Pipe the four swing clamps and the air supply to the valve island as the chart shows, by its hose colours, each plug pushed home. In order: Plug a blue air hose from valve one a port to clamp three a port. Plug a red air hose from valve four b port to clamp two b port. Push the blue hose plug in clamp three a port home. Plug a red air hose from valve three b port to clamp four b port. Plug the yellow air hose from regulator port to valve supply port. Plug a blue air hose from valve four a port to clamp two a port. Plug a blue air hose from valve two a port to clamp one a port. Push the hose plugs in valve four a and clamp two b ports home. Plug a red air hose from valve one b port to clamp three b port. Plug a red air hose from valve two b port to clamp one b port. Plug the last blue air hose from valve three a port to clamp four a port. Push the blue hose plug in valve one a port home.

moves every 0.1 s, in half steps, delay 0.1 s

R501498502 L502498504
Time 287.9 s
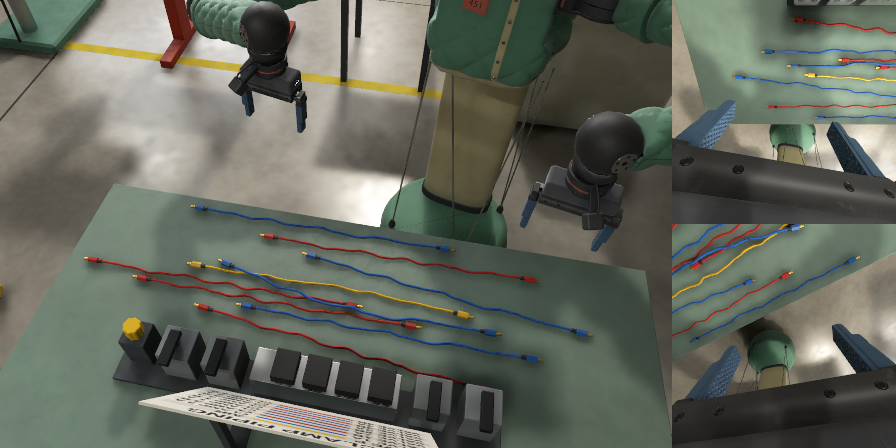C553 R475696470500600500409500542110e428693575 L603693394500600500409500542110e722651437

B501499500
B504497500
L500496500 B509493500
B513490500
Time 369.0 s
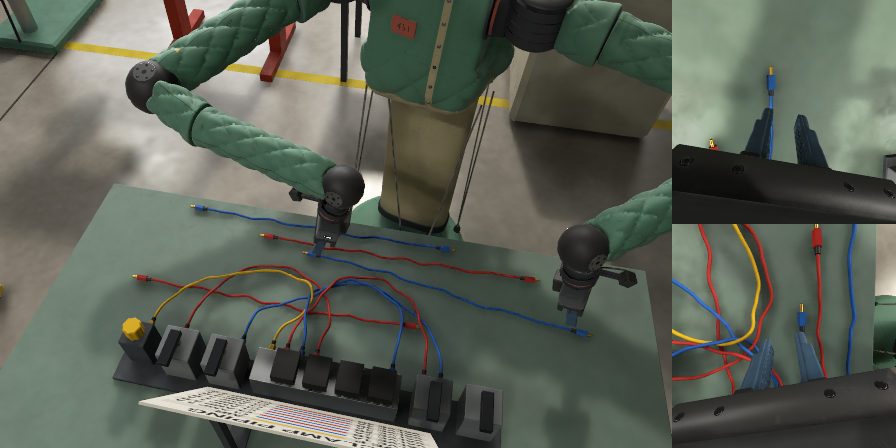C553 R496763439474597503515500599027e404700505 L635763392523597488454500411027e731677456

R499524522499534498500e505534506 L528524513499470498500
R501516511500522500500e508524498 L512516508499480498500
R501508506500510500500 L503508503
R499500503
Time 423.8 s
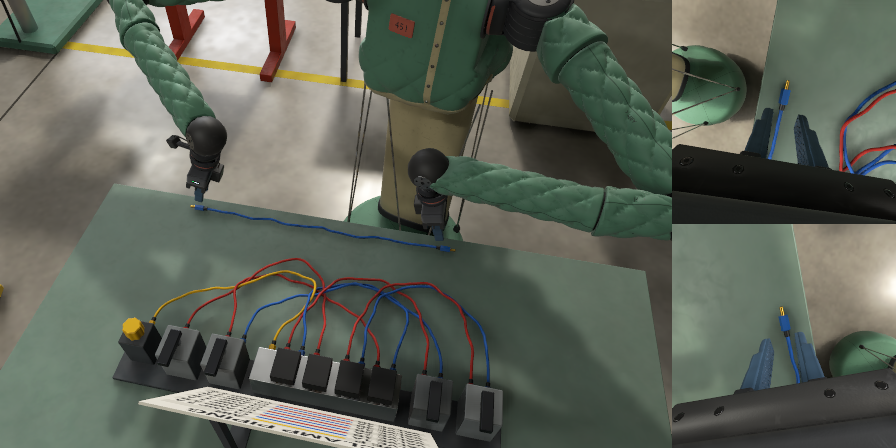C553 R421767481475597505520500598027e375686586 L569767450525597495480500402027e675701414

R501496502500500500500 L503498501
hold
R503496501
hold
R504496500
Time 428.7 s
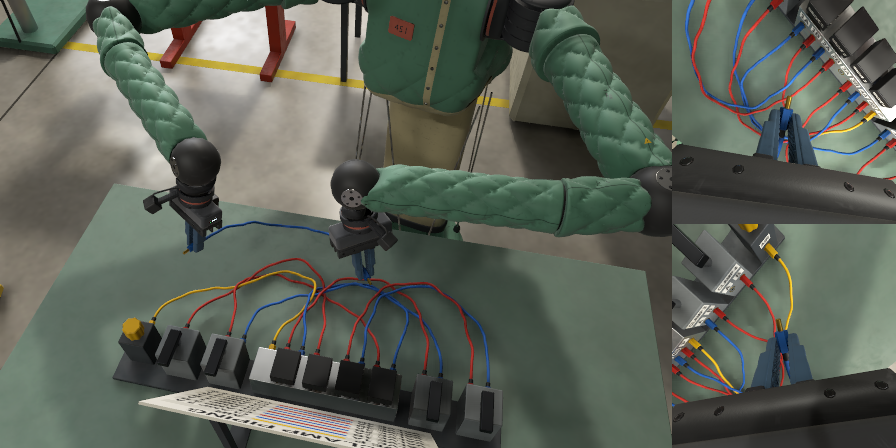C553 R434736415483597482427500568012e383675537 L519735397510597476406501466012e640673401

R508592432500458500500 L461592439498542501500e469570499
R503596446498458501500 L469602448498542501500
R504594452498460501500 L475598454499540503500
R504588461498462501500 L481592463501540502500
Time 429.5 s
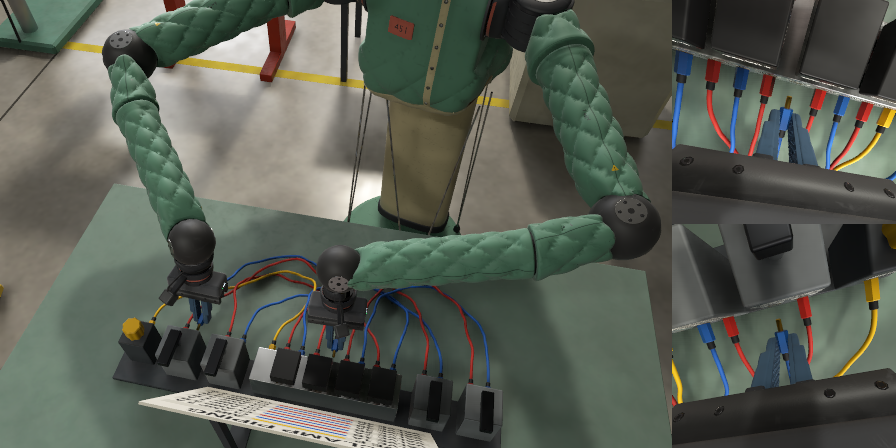C553 R435770392495597476402500521012e392691521 L505770377496597475402500518012e632691401

R501508497 L501510497
R503500501 L501502502
hold
hold
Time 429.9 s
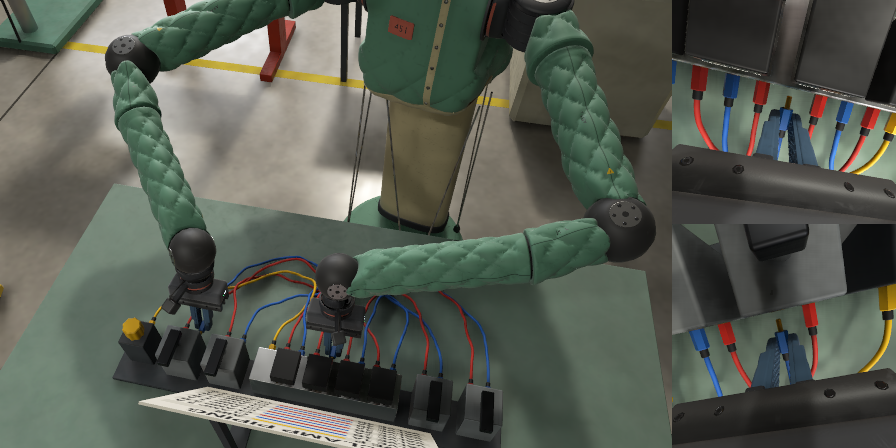C553 R435772391495597476402500521012e392692520 L505773376495597474402500519012e631692401

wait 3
R501496502
L501496502
hold
R501496502
hold
hold
R501496497 L500496496
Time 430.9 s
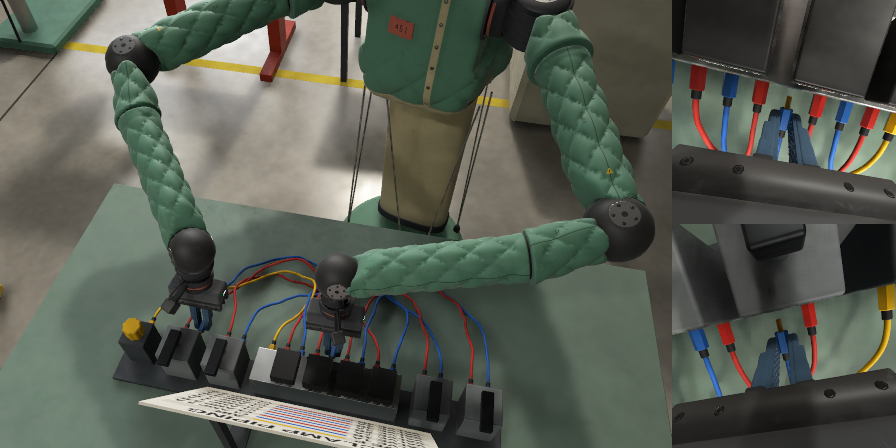C553 R434772391495597476402500521012e392692520 L505773376495597475402500519012e631692401

R500496491 L499496489
R501496488 L499496489
R499496489 L500498491
R500496491498500501500 L499498494
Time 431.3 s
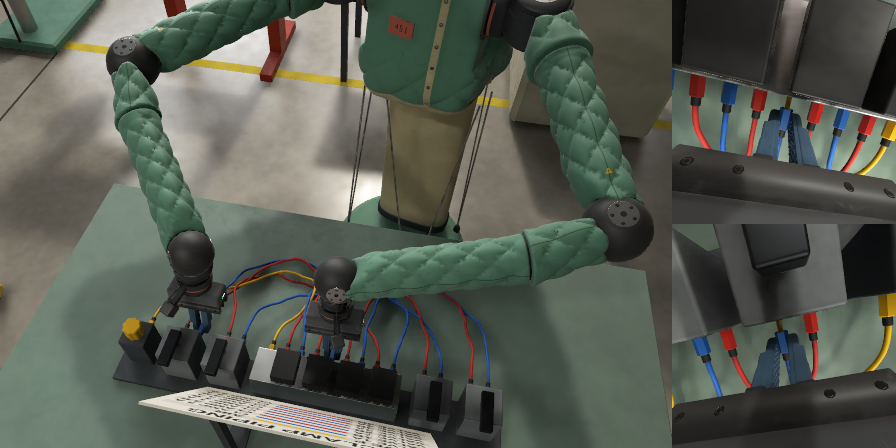C553 R434772389495597476402500521012e393692519 L504772374495597475402500519012e631692401

R502496495 L500496496
R501496497
L501498497
hold
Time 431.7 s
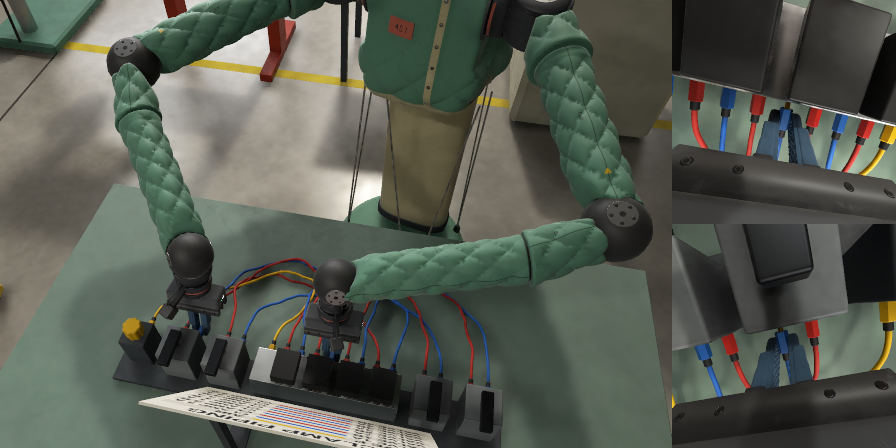C553 R434772388495597475402500520012e393693518 L504772373495597475402500519012e630692401

hold
R500496491 L501498493
R499496483 L500498485
R498496481 L498498481
R498496481 L498498481
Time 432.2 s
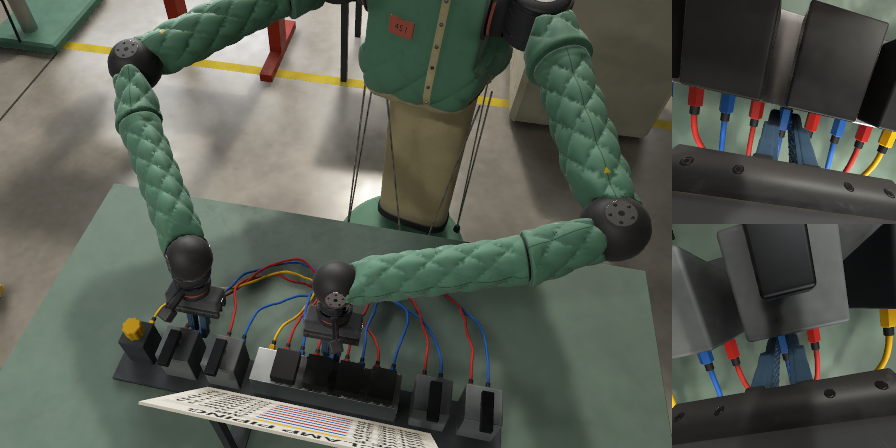C553 R434772386495597476402500521012e394693517 L504772371496597475402501519012e630692401

hold
hold
R501496497 L501498497
R502496504 L502498504
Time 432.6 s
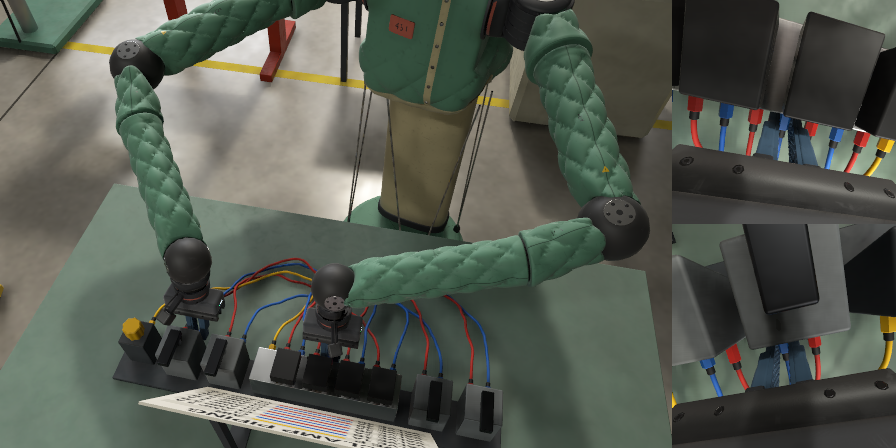C553 R433772385495597476402500520012e395693516 L504772370496597475402501519012e629692401

L503498505
hold
R503496503
hold
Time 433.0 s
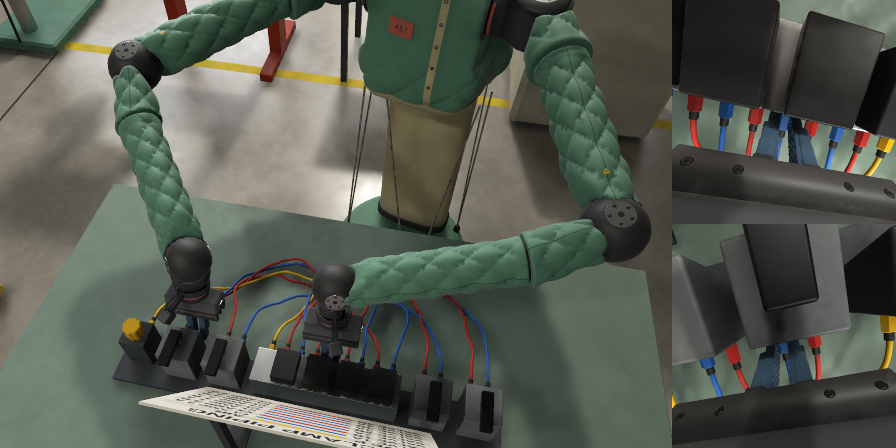C553 R433772385495597475402500521012e395693516 L504772370495597474402500519012e630692401

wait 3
R503496505
hold
hold
R503496503502500499515 L503496503502500499514
R503496503502500499509 L503496501502500499509
hold
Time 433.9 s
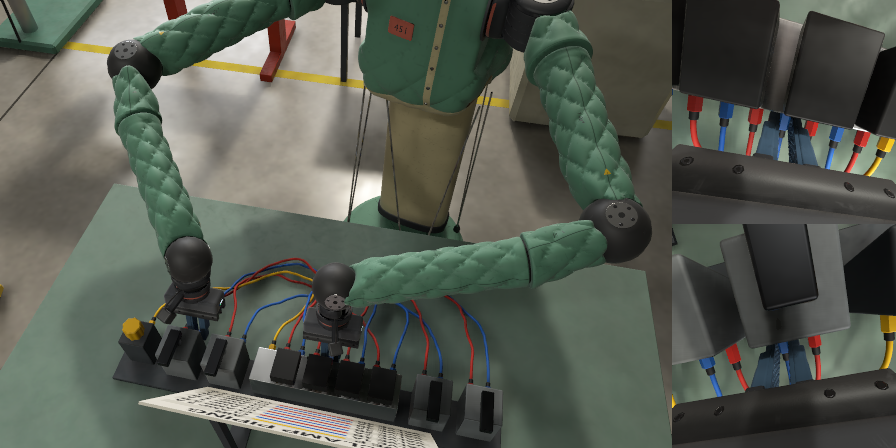C553 R434772385495597475402500521018e394693517 L504772370495597475402500520018e630692401

R501496502
R502492504 L502492504
R503482507 L504482509
R505458515 L513460514
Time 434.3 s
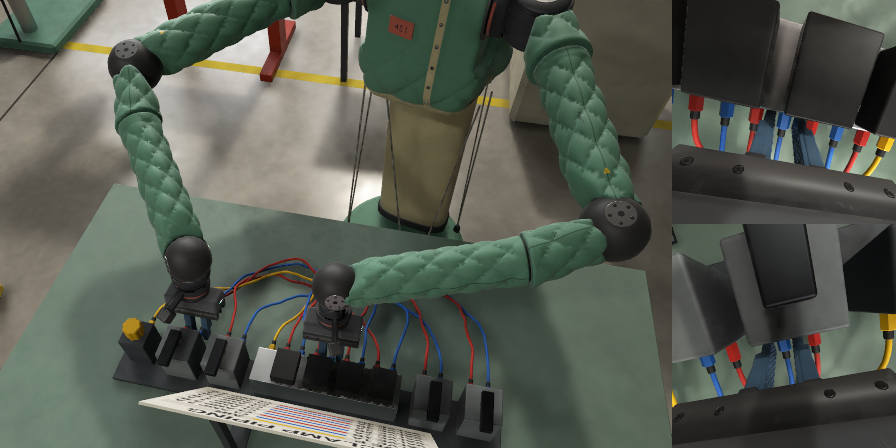C553 R434772386495597475402500521021e394692517 L504772371496597475402501519021e630691401

R505434526498500501500 L526444514
R507412534496500502500e486466517 L552444507
R510402540496500500540e482458524 L577460495
R511396543494500501540e483460525 L595480487
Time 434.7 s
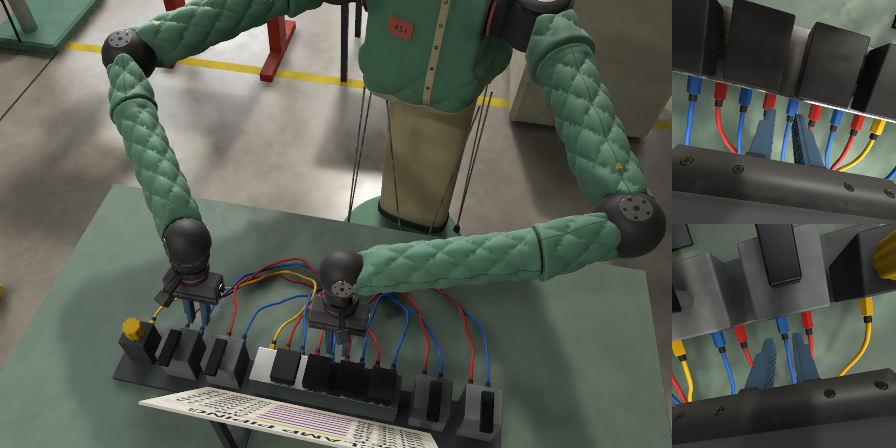C553 R434758391494596474402500521021e390684523 L511762372496597475402501519021e640686401

R514404549495500503540 L595494482
R513406556495500503526 L593504477
R511420561496500500500 L582518477
R509442562496500500500 L558532478
